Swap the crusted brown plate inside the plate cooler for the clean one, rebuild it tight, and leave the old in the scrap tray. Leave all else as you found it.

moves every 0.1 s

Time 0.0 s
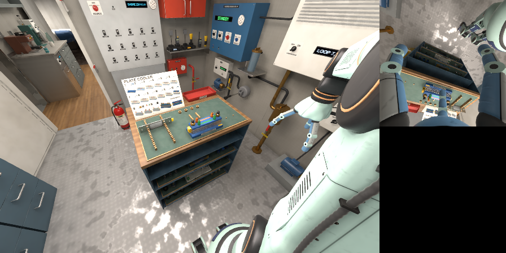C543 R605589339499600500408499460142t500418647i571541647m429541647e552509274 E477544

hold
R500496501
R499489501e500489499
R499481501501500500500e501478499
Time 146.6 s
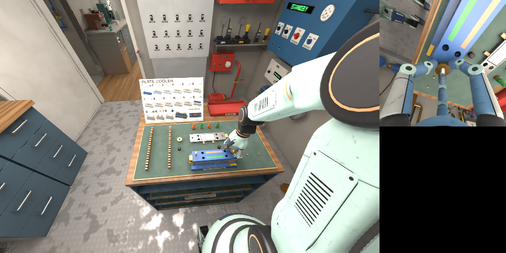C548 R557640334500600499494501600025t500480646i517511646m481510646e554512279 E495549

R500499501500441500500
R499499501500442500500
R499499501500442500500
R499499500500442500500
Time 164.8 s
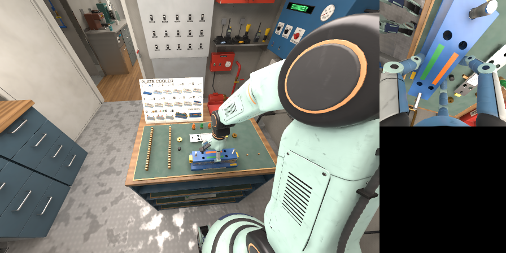C548 R533646335500600499491501600068t500453647i533523647m467522647e545515284 E495549

Rt500524495i486481494m513484495
Rt500529494i489479494m510482495
Rt500533491i492478493m507480494
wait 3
R500498500
hold
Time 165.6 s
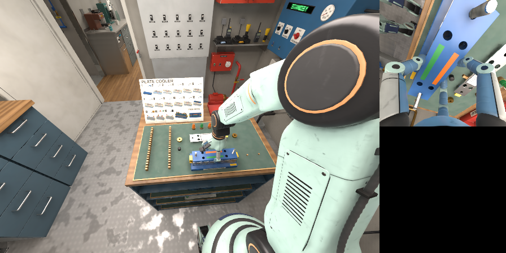C548 R533646335500600499491501600059t500457647i529520646m471520646e545515284 E495549

R500497500t500503499i506498501m494499501
R500494500t500504499i510497502m491498502
R500490500t500506498i514496502m487498502
R500489500t500511498i512494501m489495501
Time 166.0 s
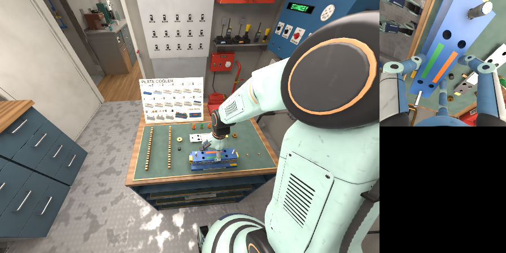C548 R533644335500600499491501600071t500454647i537522648m463522648e545514283 E495549

R500489500t500515497i506490499m495492499
R500489500t500520497i497488498m504490498
R500491499t500495501m511501498
R500491500m509504499
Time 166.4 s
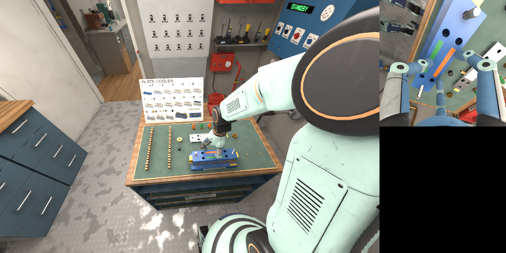C548 R533639335500600499491501600058t500469645i539511647m463514646e546513279 E495549

R500491500t500490502
R500490500m501502501
R500490500
R500490500
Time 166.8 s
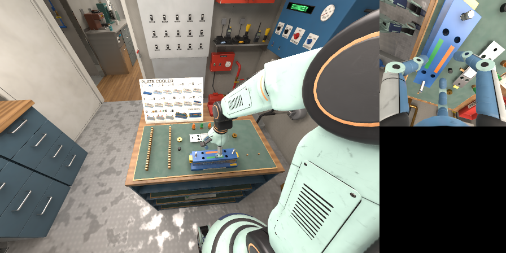C548 R533635335500600499491501600062t500459647i538510646m467519647e546511276 E495549

R500490500
R500487500
R499485500
R494485500
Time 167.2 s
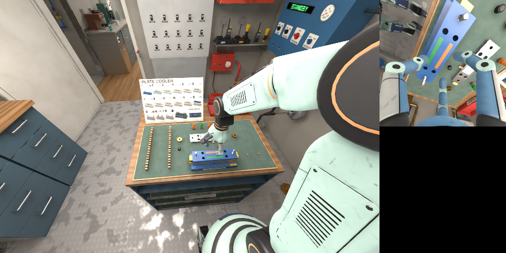C548 R533630335500600499491501600062t500459647i538510646m468519647e547510272 E495549

R486487501
R471492501
R458498501
R451501502
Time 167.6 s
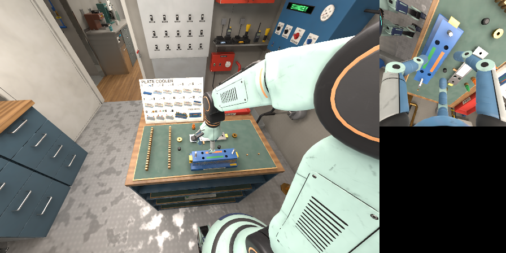C548 R521626336501600499491501600062t500459647i538510646m468519647e544510272 E495549

R449500502
R449500501
R450501501
R449501502
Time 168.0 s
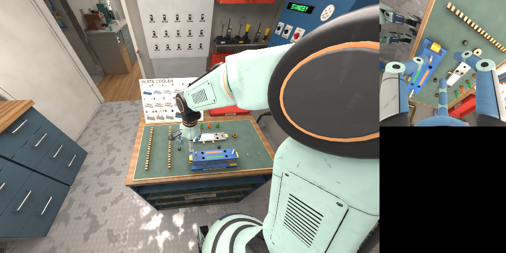C548 R499626336501600499491501600062t500459647i538510646m468519647e535513277 E495549

R449500502
R449500501
R450501501
R452502501
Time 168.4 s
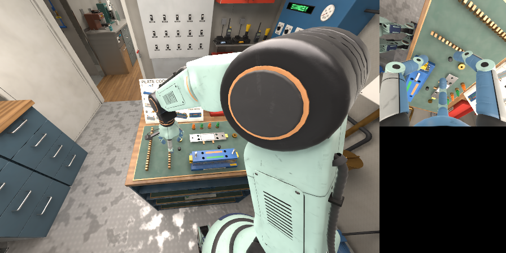C548 R477626337501600499491501600062t500459647i538510646m468519647e525518282 E495549

R454504501
R462511501
R472518501
R483525501
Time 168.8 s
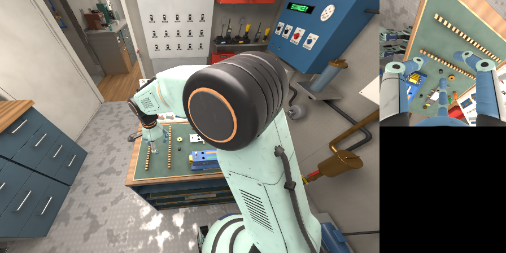C548 R461630337501600499491501600062t500459647i538510646m468519647e514525286 E495549

R490530501
R496535500
R499538499501500501500
R500533499
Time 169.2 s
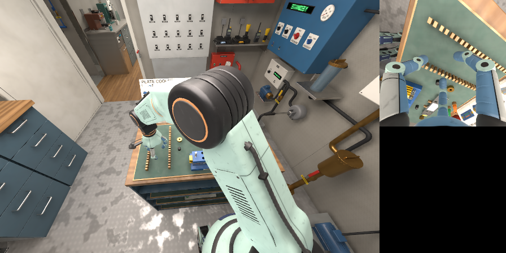C548 R458645338501600499491501600062t500459647i538510646m468519647e508531291 E495549

R500525500500500501500
R501514500
R501505500
hold
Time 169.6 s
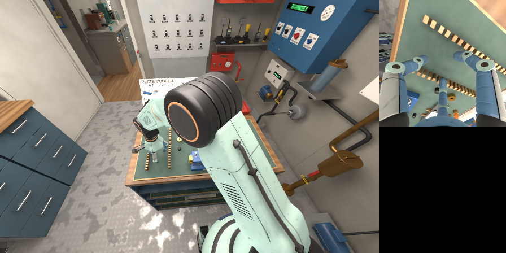C548 R458652338500600499491501600062t500459647i538510646m468519647e506534293 E495549

hold
hold
R500490500t500490500i507515501m488506500
R500479500t500488500i509516501m486508500
R500469500t500490500i508514500
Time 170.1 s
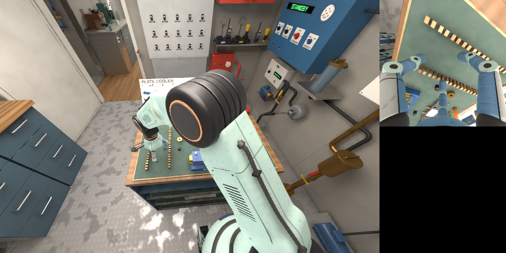C548 R458648338500600499491501600079t500451647i542521647m459524647e508532291 E495549

R501463500m494503499
R507465500
R514471500
R527480500
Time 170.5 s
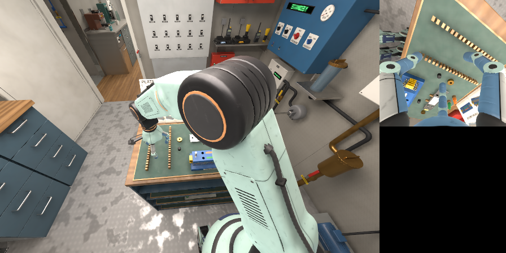C548 R461633338499600500490500600091t500447647i546527647m454527647e514525287 E495549

R540488499
R548494499
R551498499
R552500498
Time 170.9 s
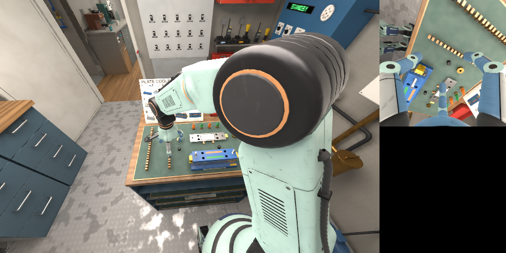C548 R480630337499600500491500600091t500447647i547527647m453527646e526518283 E495549

R552500498
R552500499
R553500499
R553500498
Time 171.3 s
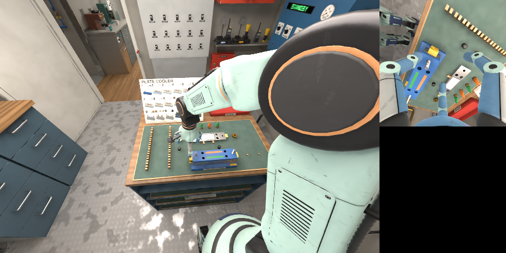C548 R503630336499600499491500600091t500447647i547527647m453527646e537513278 E495549

R552500498
R551500499
R550500499
R540501499
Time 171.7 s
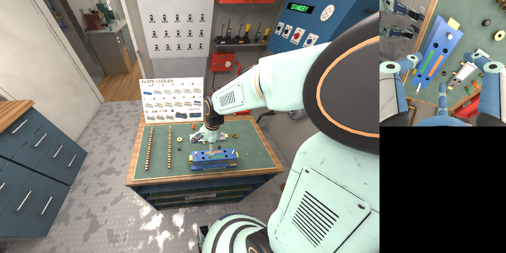C548 R526630335498600499491501600091t500447647i547527647m453527646e545510274 E495549

R527503500
R513503500
hold
hold
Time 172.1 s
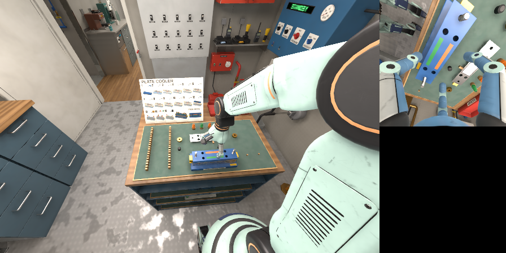C548 R533631335499600499491501600091t500447647i547527647m453527646e547510273 E495549

R500500500500500499500
hold
hold
hold
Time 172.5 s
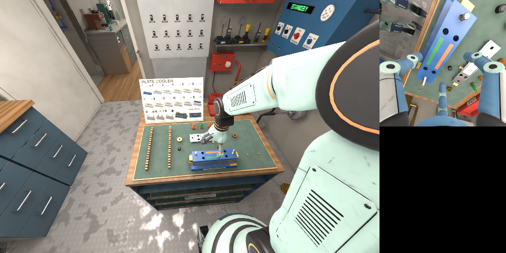C548 R533631335500600499491501600091t500447647i547527647m453527646e547510273 E495549

R500513500
R500526500
R500527500
R501522499
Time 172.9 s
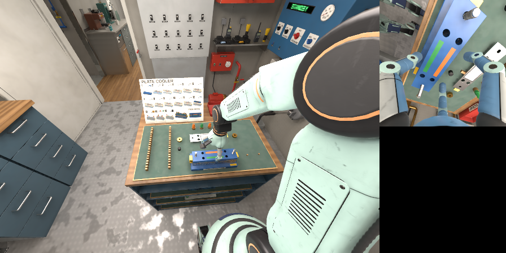C548 R533640335500600499491501600091t500447647i547527647m453527646e546512279 E495549

R501519499
R500516500
R500509500
R500503500
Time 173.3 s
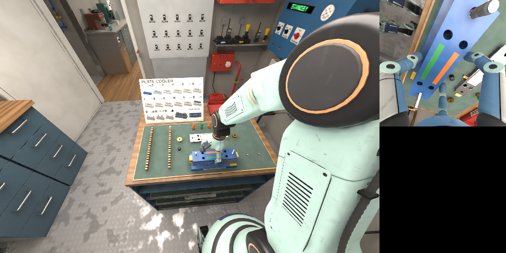C548 R533646335500600499491501600091t500447647i547527647m453527646e545515284 E495549

hold
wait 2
Rt500512500i486492500m514492500
hold
hold
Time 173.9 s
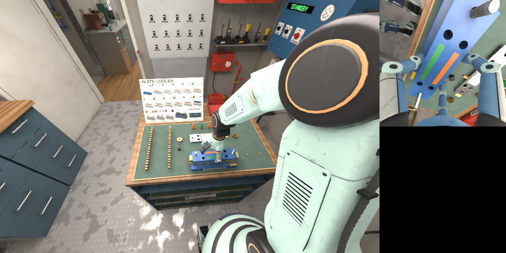C548 R533646335500600499491501600075t500453647i538524647m462523647e545515284 E495549

Rt500510499i489491498m511493499
Rt500515498i487487497m513489498
Rt500520496i485484495m514486497
Rt500525494i487481494m512484496
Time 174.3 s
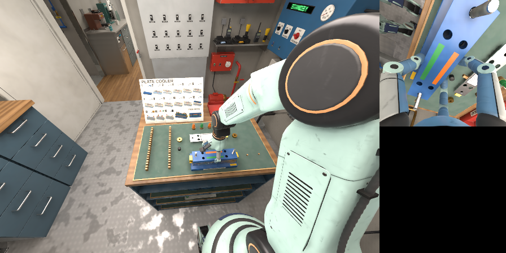C548 R533646335500600499491501600066t500453647i532522647m469522647e545515284 E495549

R500500499t500529493i489479494m508482496
Rt500533490i491477494m506481495
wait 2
R500498499
R500497500
R500495500
R500494500
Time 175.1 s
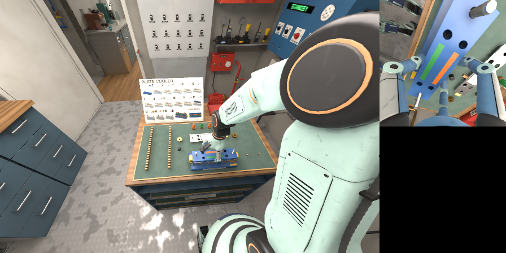C548 R533645335500600499491501600064t500454647i531521647m470521647e545515284 E495549

R500494500
R500495501
R500495501
hold
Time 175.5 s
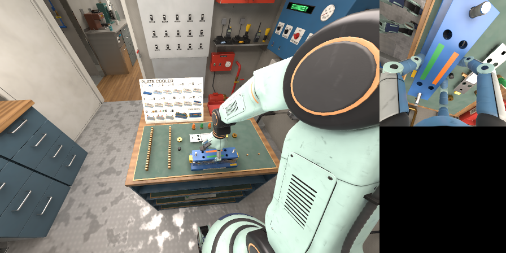C548 R533643335500600499491501600064t500454647i531521647m470521647e545514282 E495549

hold
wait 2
R500497500
R500495500
R500493499
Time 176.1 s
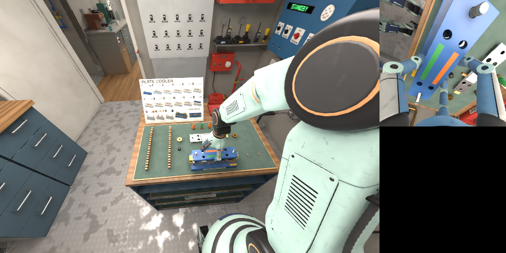C548 R533643335500600500491500600064t500454647i531521647m470521647e545514282 E495549

R500491499
R500490500
R500489500
R500489500
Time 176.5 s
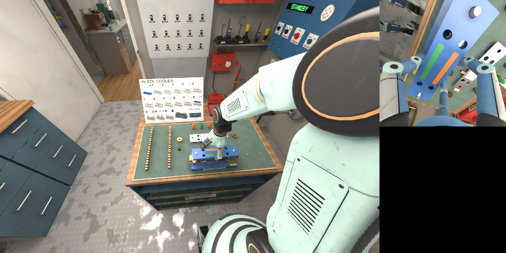C548 R533639335500600500491500600064t500454647i531521647m470521647e546512279 E495549

R500490500
R500490500
R500489500
R500489499
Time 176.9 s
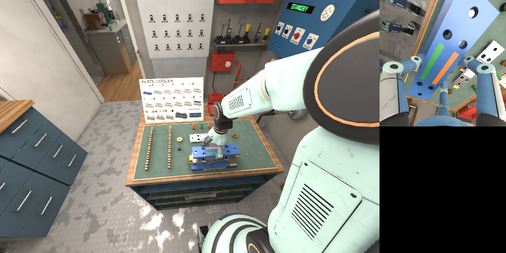C548 R533635335500600500491500600064t500454647i531521647m470521647e546511276 E495549

R500489500
R500486500
R500483500
R495483499
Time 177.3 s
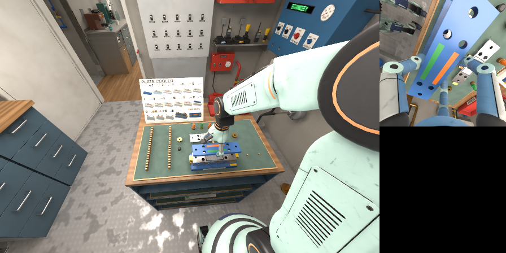C548 R533629335500600500491500600064t500454647i531521647m470521647e547510272 E495549

R486485500
R471492501t500509499m495496500
R457497502t500513498m493494499
R451499501t500519498m491492499
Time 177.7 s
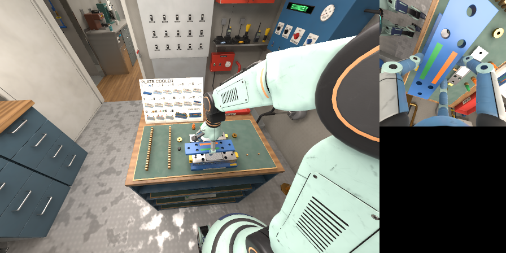C548 R521626336500600499491501600067t500450647i531518647m467520647e544510272 E495549

R449499501t500528495m493491499
R450499501t500530495m497491499
R450499501m502491499
R449499502
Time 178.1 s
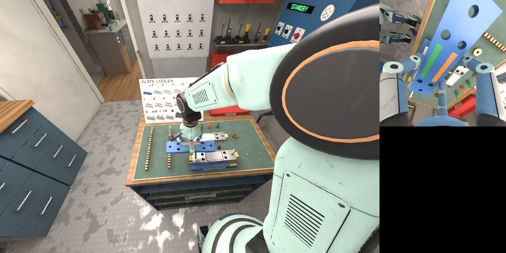C548 R502626336501600499491501600068t500451648i530519647m463520647e536513277 E495549

R449499502
R450499501
R450499501
R451501501
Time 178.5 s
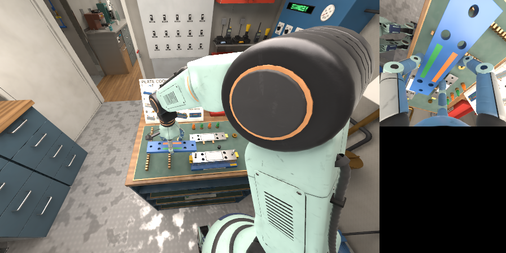C548 R480626337501600499491501600068t500452648i530519647m463520647e525518282 E495549

R454503501
R462509501
R473516501
R483524500
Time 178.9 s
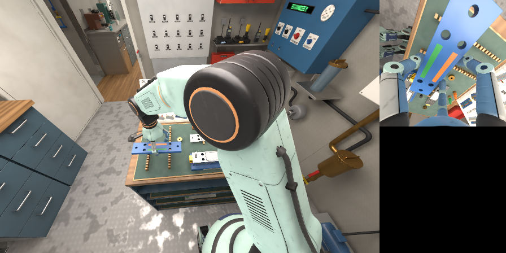C548 R461630337501600499491501600068t500452648i530519647m463520647e515525286 E495549

R491529500
R496534500500500501500
R499536500
R501532500
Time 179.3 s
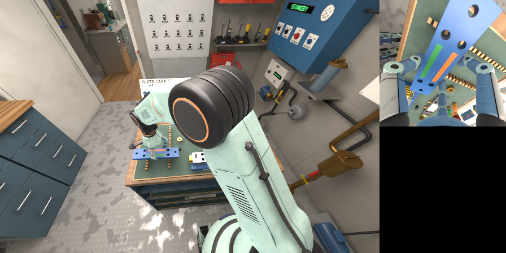C548 R458643338500600499491501600068t500452648i530519647m463520647e509531291 E495549

R501523500
R501512499
hold
hold
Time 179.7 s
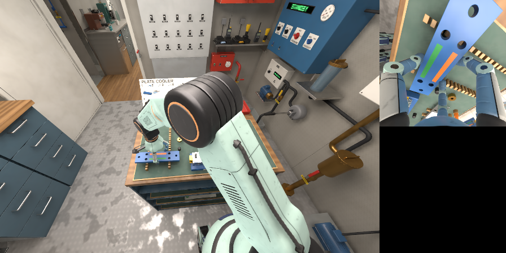C548 R458652337500600499491501600068t500452648i530519647m463520647e507534293 E495549

R500498500
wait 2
R500499501500501500500
R499500501
R499502501500501500500
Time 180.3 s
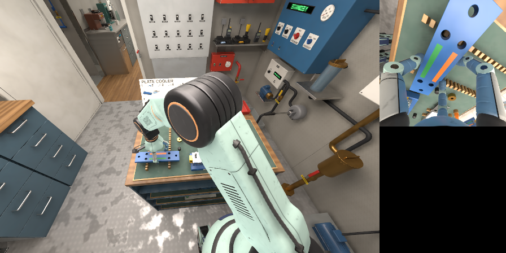C548 R458652338500600500492500600068t500452648i530519647m463520647e506534293 E495549

R500503500
R500504500
R500504500
hold
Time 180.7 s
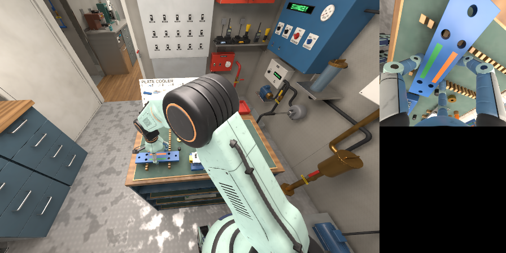C548 R458654338500600500492500600068t500452648i530519647m464520647e506536294 E495549

hold
hold
R501501500t500514498i494492498m502499500
Rt500499500i499500500m500499500
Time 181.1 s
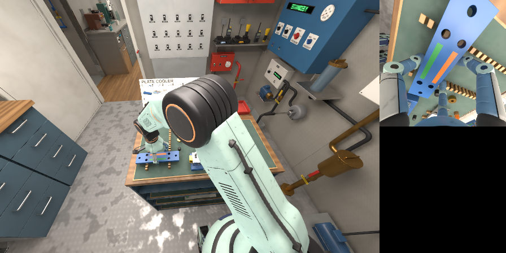C548 R458655338501600500492500600068t500452648i530520647m464521647e505536294 E495549

Rt500498500i502501500m498501500
Rt500496500i505501500m495501500
Rt500493500i514506500m490504500
Rt500493499i517507499m489505500
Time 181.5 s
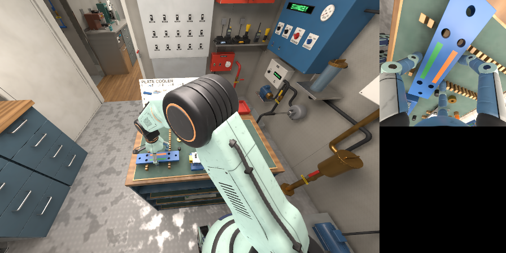C548 R458655338500600500492500600083t500445648i539524647m458524647e506536294 E495549

Rt500498499i512505499m494503500
Rt500504499i504501500m499501500
hold
Ri499499500
hold
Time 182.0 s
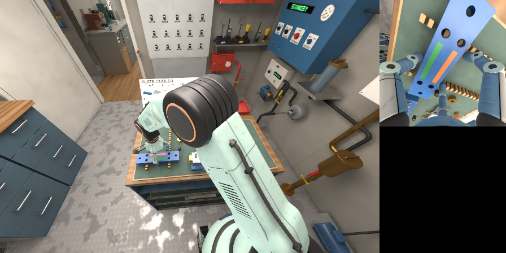C548 R458655338500600500492500600089t500447647i546526647m454526647e506536294 E495549

hold
R500490500t500499500i501501500m499501500
R500479500
R500468500
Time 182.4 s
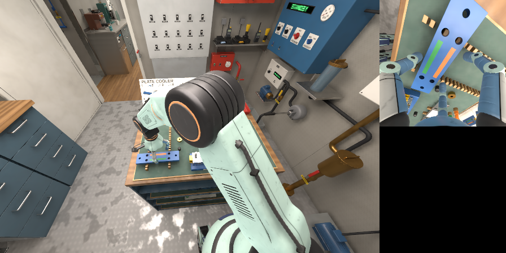C548 R458650338500600500492500600090t500447647i546527647m454526647e507533292 E495549

R500461500
R504460500
R510465500
R523475500
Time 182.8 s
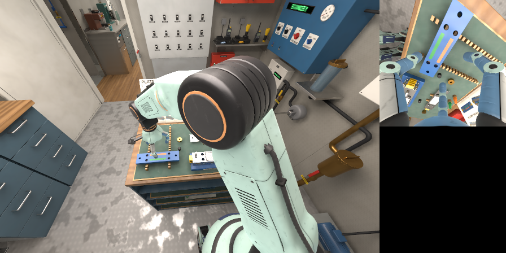C548 R461633338499600500492500600091t500447647i546527647m454527647e513526287 E495549

R536484499
R546492498
R551497499
R554500499
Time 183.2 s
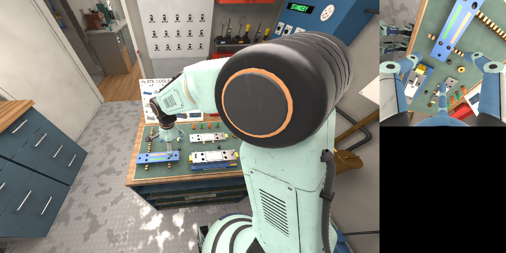C548 R482630337499600500492500600091t500447647i546527647m454527647e525519283 E495549

R555500498
R554499498
R554499498500499499500
R554500498
